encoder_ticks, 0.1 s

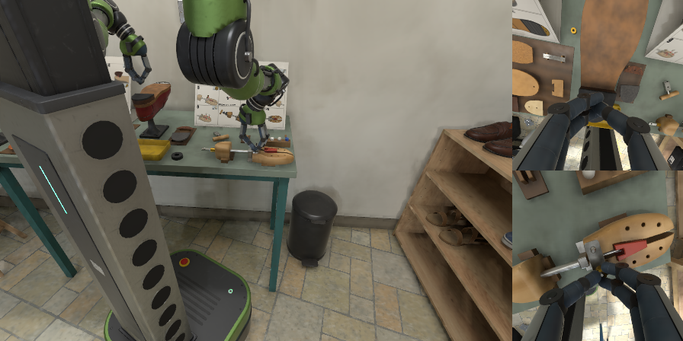R joints -10 -10 87 36 -82 79, 357 -115 858, 2 -7 -100, 25 -97 7, 0, tips 0 -4 142, 12 14 146, -12 7 146. L joints 47 -15 119 42 -110 88, 310 367 1027, 0 0 -100, 54 -84 0, 0, tips 0 0 143, 12 0 145, -12 -1 145. Torso joints 833. Base. Camera -292 -503 1265, 72 42 -56, 52 -86 2
1932,1931,3041,2459,1116,2949,0,0,-4,142,12,14,146,-12,7,146,2583,1878,3404,2521,795,3053,0,0,0,143,12,0,145,-12,-1,145,833,0,0,2048

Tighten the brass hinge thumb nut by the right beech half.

1934,1928,3041,2460,1131,2957,0,0,17,129,12,-4,137,-12,-11,136,2582,1877,3404,2521,796,3054,1,0,-6,140,12,5,142,-12,4,142,833,0,0,2048
